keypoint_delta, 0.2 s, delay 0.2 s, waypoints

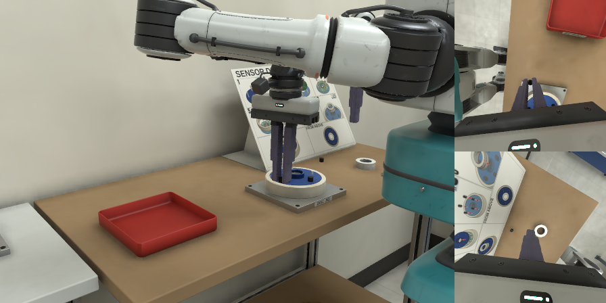R 359 265 1213, 0 100 0, 84 0 -55, 0. L 113 310 861, -1 100 -1, -84 0 54, 12. Base. Camera 1236, 0 29 96, 100 0 0

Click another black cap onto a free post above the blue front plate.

R500500499499500501499500501 L555500581512501497493501509 B500500500
